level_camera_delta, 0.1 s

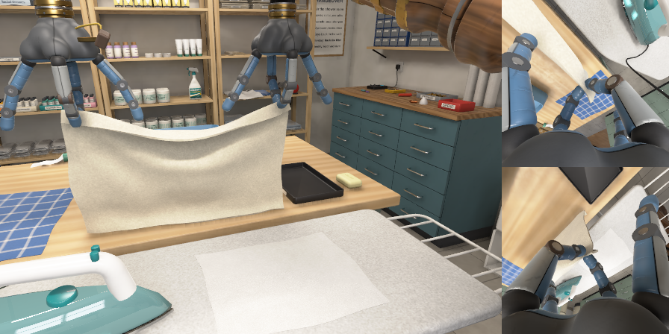R 66 134 783, -1 100 1, 31 1 -95, 0, tips 0 -12 175, 124 0 174, 0 7 172, -127 0 173. L -344 134 648, 0 100 1, 31 1 -95, 2, tips 0 10 176, 115 0 177, 3 -11 174, -116 0 177. Camera 424, -1 35 94, 100 2 0

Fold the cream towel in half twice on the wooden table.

R511473467499500499500t500514491i505500497m500483488r497500498 L511472468499500499498t500484489i500500500m497522485r500500500
